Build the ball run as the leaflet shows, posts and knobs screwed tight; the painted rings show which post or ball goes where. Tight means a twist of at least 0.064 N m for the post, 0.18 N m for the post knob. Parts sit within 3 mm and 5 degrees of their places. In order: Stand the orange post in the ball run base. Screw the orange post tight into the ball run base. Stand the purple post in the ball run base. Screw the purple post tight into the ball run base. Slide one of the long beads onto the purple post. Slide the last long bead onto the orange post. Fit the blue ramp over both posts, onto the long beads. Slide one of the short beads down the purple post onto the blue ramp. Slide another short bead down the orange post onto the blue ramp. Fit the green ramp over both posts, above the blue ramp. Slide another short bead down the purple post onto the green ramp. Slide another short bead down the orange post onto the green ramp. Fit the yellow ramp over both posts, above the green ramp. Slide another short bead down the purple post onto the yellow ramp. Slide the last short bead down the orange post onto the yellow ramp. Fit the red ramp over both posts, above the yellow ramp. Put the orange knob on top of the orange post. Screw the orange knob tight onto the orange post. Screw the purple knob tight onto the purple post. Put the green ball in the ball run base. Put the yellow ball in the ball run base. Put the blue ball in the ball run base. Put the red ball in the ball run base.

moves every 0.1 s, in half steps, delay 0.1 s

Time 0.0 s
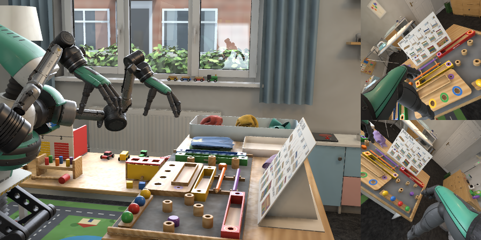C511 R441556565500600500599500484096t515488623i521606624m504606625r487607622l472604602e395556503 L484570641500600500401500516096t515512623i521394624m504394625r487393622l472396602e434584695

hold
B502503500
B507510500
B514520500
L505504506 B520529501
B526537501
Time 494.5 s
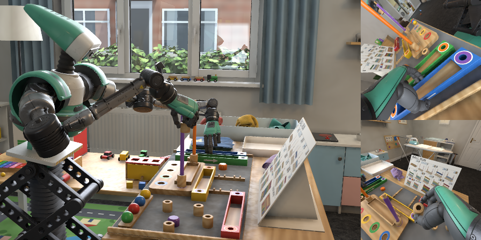C511 R506570589499585552600500501014t516526624i515565625m507545563r490543556l478542551e413567536 L538629731512599497520501598055t515488624i523419626m506417625r490460566l479461559e461576751

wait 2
Lt500498500i500501499m500499500
Lt500497500m500501500
Lt501492499i500503499m500504499r500500498l500499499
L508508506503500500500t501488499i500506500m500506499r500500497l500500497
L508506509t500501500i501500500m500501500r500500501l500500501
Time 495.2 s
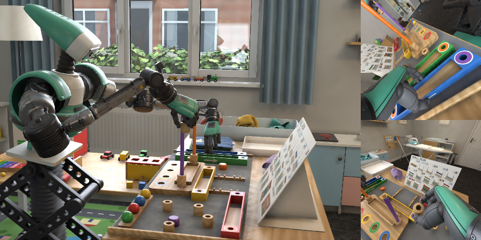C511 R506570589499585552600500501014t516526624i515565625m507545563r490543556l478542551e413567536 L538629731512599498520500598048t515484624i523421625m506420625r490460565l479461559e461576751

L508506509t500504501r500500502
L506508509t499505501l500500502
L505510506
L505512506t500500499i500501501
L506512505t500499500
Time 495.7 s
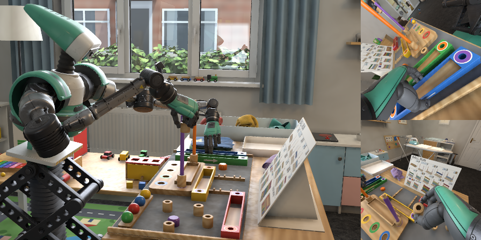C511 R506570589499585552600500501014t516526624i515565625m507545563r490543556l478542551e413567536 L538630732512599498520499598053t515487625i524419625m506420625r490460566l479461560e461576751

L506512505t500499500m500501501
L508506503500500500500i499502500
hold
L508506503502500501500
hold
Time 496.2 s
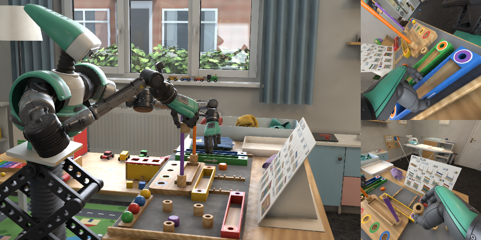C511 R506570589499585552600500501014t516526624i515565625m507545563r490543556l478542551e413567536 L538630732513599498520500598051t515486625i523420626m506420626r490460566l479461560e461576751

L506504502
hold
Lt500498499i500503499m500501499
Lt500495500i500506500
Li501500500
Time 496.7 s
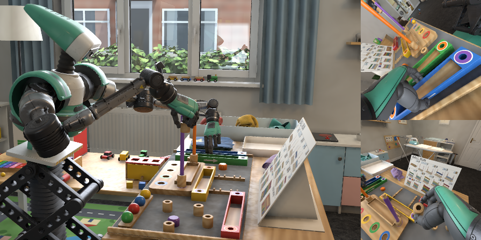C511 R506570589499585552600500501014t516526624i515565625m507545563r490543556l478542551e413567536 L538630732512599498520499598048t515485624i523422626m506421625r490460566l479461560e461576751

L506504505t500497500i500501500m500502500
Lt501489498i499506499m500506499r500500498l500499498
Lt501481496i499511498m500510498r500500497l501500497
Lt501480496i499512498m500511497r500500497l501500497
Lt501479496i499513498m500512497r500500497l501500497
Lr500500497
Lr500500497l500500498
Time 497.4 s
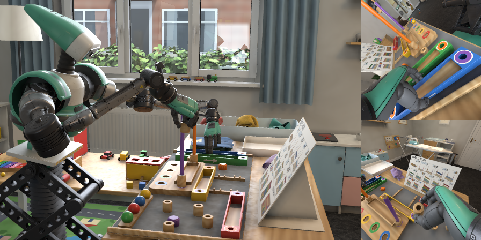C511 R506570589499585552600500501014t516526624i515565625m507545563r490543556l478542551e413567536 L538630733512599498520499598045t515483624i523423625m507423625r490460562l479461556e461576751

Lt502478495r500500497l500500498
hold
Lr500499497l500499498
hold
L506500502
L506496502r499499499l500499499
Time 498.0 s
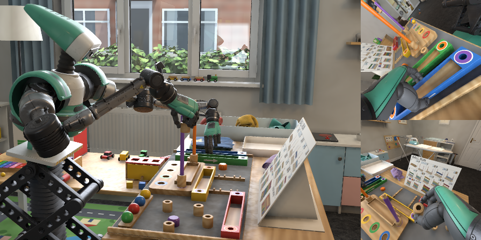C511 R506570589499585552600500501014t516526624i515565625m507545563r490543556l478542551e413567536 L538630733512599498520499598045t515483624i523423625m507423625r491459557l479460552e461576751

L506488502
L505480504
L505474504r500499499l500499499
L505470504
L506472505
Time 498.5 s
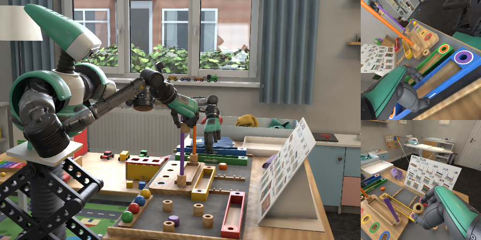C511 R506570589499585552600500501014t516526624i515565625m507545563r490543556l478542551e413567536 L538624733512599498520499598045t515483624i524423625m507423625r490458556l478458551e460574753

L506474505
L506482502
L506488502
hold
hold
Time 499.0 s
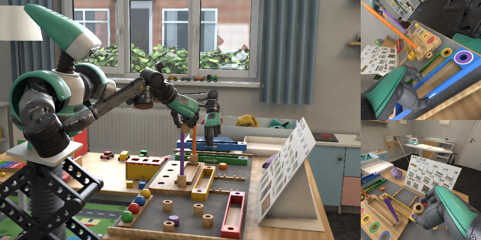C511 R506570589499585552600500501014t516526624i515565625m507545563r490543556l478542551e413567536 L538619733512599498520499598045t515483624i524423625m507423625r490458556l478458551e461572753

hold
L506492502
L506478502500498500500
L506454502500496500500
L504436501500494503500
L504424501499490502500
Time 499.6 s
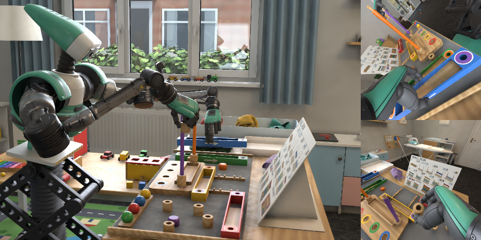C511 R506570589499585552600500501014t516526624i515565625m507545563r490543556l478542551e413567536 L538612733512599499518499598045t515483624i524423625m507423625r490458556l478458551e460570754

L503422500500486500500
L501428498500478500500
L501434496499472502500e478480533
L501438496499470502500
L499440494499470502500
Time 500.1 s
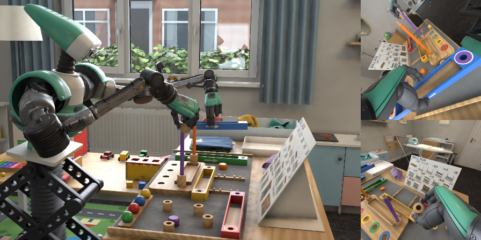C511 R506570589499585552600500501014t516526624i515565625m507545563r490543556l478542551e413567536 L538592732512599501500499600045t515483624i524423625m507423625r490458556l478458551e457565760

R503500502 L499440494500470500500
L499440494500470500500
L499438494499470502500
L499436494499468502500
L499438494500468500500
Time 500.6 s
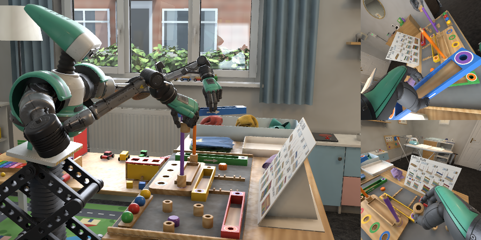C511 R506570589499585552600500501014t516526624i515565625m507545563r490543556l478542551e413567536 L536577730511599504475499597045t515483624i524423625m507423625r490458556l478458551e455562764

L499438494500470500500
L498438496499470502500
L498438493499470502500
L497450480500470500500
L492464467500470500500
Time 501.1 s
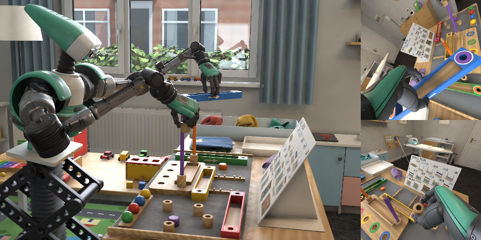C511 R506570589499585552600500501014t516526624i515565625m507545563r490543556l478542551e413567536 L535560728509599506449499586045t515483624i524423625m507423625r490458556l478458551e454557765

L490474460500470500500e498486503
L489476457500470500500e500484500
L486476455499468502500
L486474452499468502500
Rt500510498 L485476454499470502500
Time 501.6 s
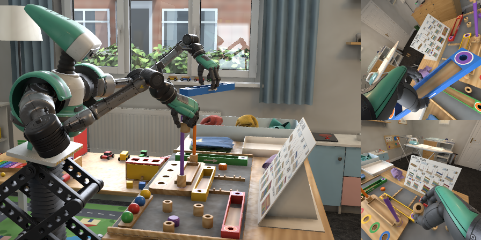C511 R506570589499585552600500501014t516526624i515565625m507545563r490543556l478542551e413567536 L532552717507599508427499568045t515483624i524423625m507423625r490458556l478458551e454553764

L486476452500472500500
L483486445500474500500
L481494436499478502500
L479502427499482502500
L479504422500484500500
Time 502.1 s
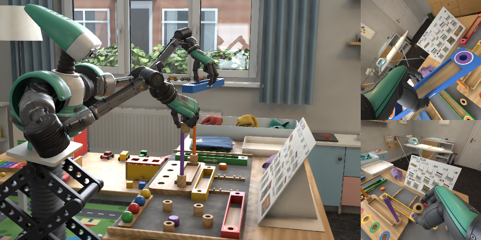C511 R506570589499585552600500501015t515525624i515565625m507545563r490543556l478542551e413567536 L526547701503600509411499546045t515483624i524423625m507423625r490458556l478458551e460551758

L479504422502486501500
L480504423500486503500
L479504422499484502500m499510498r500499500e531480448
L479506422500484500500e529478444
L477506420500484500500e527474440
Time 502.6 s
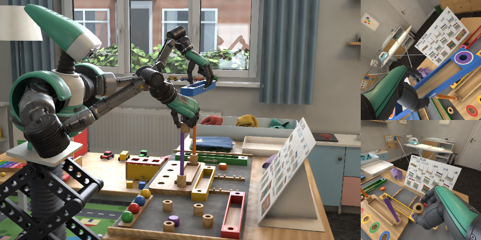C511 R506570589499585552600500501015t515525624i515565625m507545563r490543556l478542551e413567536 L520547682502599510406498534045t515483624i524423625m506423625r490458556l478458551e466548749

L475506419500486500500e521462441
L475510419499486502500e517452443
L479512422499488502500e515456439
L482524427e517478438
L486526435498498499500e515490444
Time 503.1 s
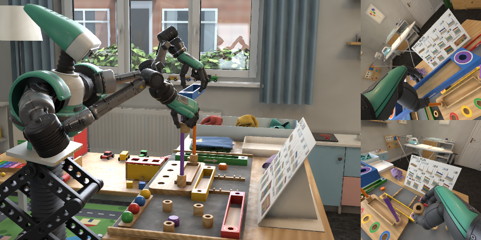C511 R506571589499585552600501501015t515525624i515565625m507545563r490543556l478542551e413567536 L513549660500599510402497521045t515483624i523423625m506423625r490457556l478458551e471540736

L491530456
L496518475
L500508490
L501504498
hold
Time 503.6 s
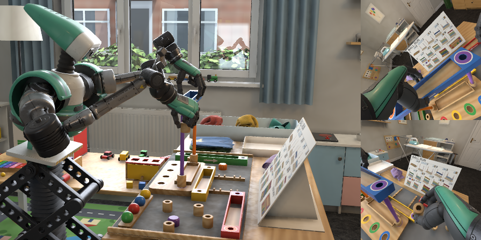C511 R506570589499585552600500501015t515525624i515565625m507545563r490543556l478542551e413567536 L511554649500599510402498520045t515483624i523423625m506423625r490457556l478458551e473540729

hold
hold
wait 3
L500500503
hold
hold
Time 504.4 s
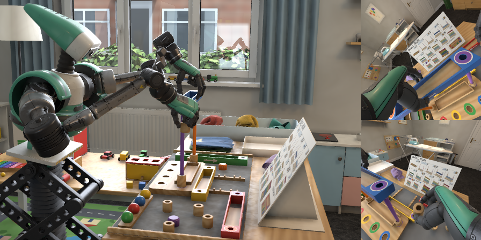C511 R506570589499585552600500501015t515525624i515565625m507545563r490543556l478542551e413567536 L510554649500600510402498521045t515483624i523423625m506423625r490457556l478458551e473540729

hold
L503502502
L503504502
L502508504
L502510504
Rt501511498 L502512504498500499500
L502512504
L502512504
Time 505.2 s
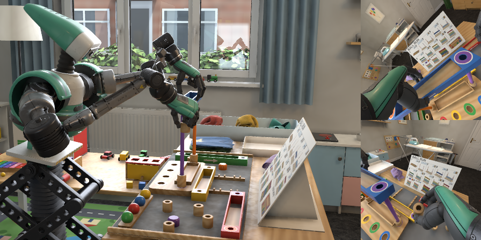C511 R506570589499585552600500501015t515526624i515565625m507545563r490543556l478542551e413567536 L510555649501600510402499521045t515483624i523423625m506423625r490457556l478458551e473541730

L502512504
L502512504t500478496
L503512502
L503512502
L502512501
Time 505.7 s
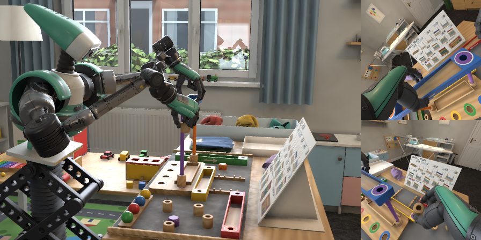C511 R506570589499585552600500501015t515526624i515565625m507545563r490543556l478542551e413567536 L510558650501600509402499521045t514483624i523423625m506423625r490457556l478458551e473543731

L502512501
L503512502
L503512502
L503512502
L503512502
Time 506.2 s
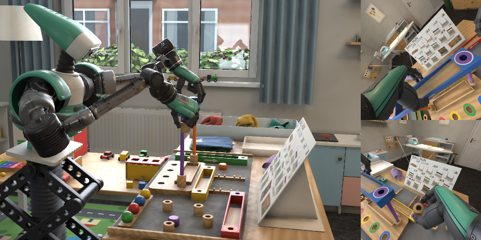C511 R506570589499585552600500501015t515526624i515565625m507545563r490543556l478542551e413567536 L510561650501600509402499521045t514483624i523423625m506423625r490457556l478458551e473544731

L502512501t502478495
L500512503
L502512504
L503510502
L503508502
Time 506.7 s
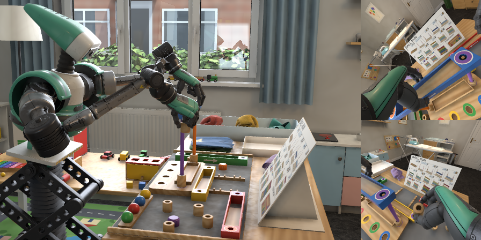C511 R506570589499585552600500501015t515526624i515565625m507545563r490543556l478542551e413567536 L510564650501600509402499521045t515483624i523423625m506423625r490457556l478458551e473546732

Rt502511497
hold
hold
L502506501
L502512501502500501500
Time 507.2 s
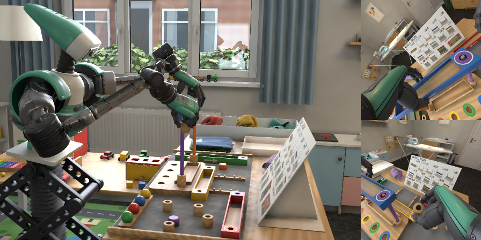C511 R506570589499585552600500501014t516526624i515565625m507545563r490543556l478542551e413567536 L510564650501600509402499521045t515483624i523423625m506423625r490457556l478458551e473546732

L502522501
L503528500
L502538501503500500500
L502544501e503506492
L502552501
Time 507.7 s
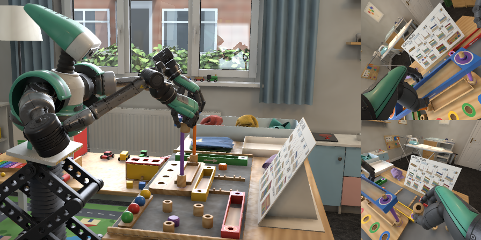C511 R506570589499585552600500501014t516526624i515565625m507545563r490543556l478542551e413567536 L510570649501599511402498520045t515483624i523423625m506423625r490457556l478458551e473549732

R503500502 L502556501
R502494507 L502558501
R500486513500502500500 L502560501
R500472520500506500500 L502560501
R500458527500508500500 L502562501
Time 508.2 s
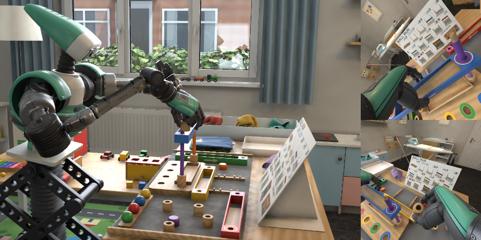C511 R506569590500585552600500500014t516526624i515565625m507545563r490543556l478542551e414567536 L510584649501599512402498520045t515483624i523423625m506423625r490457556l478458551e473554734

R500452530500508500500 L502560501e500518493
R499450534500508500500 L502560504e500516493
R499456542500510500500 L502560501e502518491
R500468550500512500500 L502572501e503526490
R501480556500512500500 L502570501e501526488
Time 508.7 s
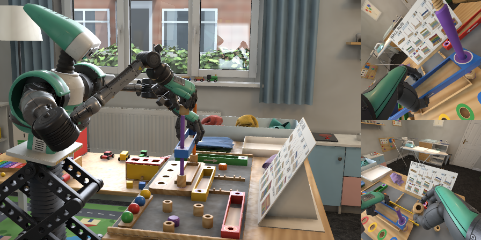C511 R505556598504585552600500493014t516526624i515565625m507545563r490543556l478542551e420563539 L510598649502599511402499520045t514483624i523423625m506423625r490457556l478458551e472560735

R500490560500512500500 L503562502t503479495i499512498m500510498e501522488
R500500560501508498500 L505542504t501482496i499512498m500509498e500512490
R502514554 L505538504i499513498m500506499
R506516539 L508524503499500502500
R506514525 L508518503
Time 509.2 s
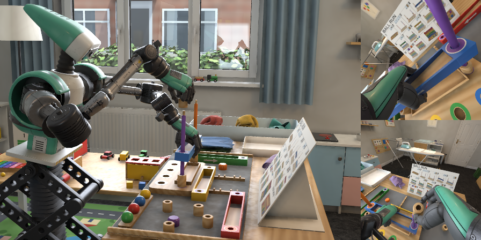C511 R504554614509585552599499484014t516526624i515565625m507545563r490543556l478542551e428562544 L510612649501599512402499520022t516470622i523430624m506435623r490458555l478458550e471566735

R506508512t500511498 Lt501488497i500511498
hold
L505504504
hold
hold
